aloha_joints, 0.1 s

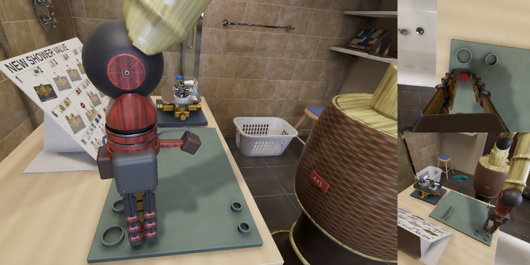R joints -6 32 34 76 0 37 1, 655 71 42, 0 0 -100, 9 -100 0, 33. Torso joints 258. Camera 631 310 372, -23 -83 -51, -97 22 8
[-0.112, 0.566, 0.595, 1.335, 0.000, 0.641, 0.025, 0.25, 0.258]

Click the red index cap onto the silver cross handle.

[-0.112, 0.570, 0.598, 1.333, 0.001, 0.634, 0.025, 0.25, 0.258]
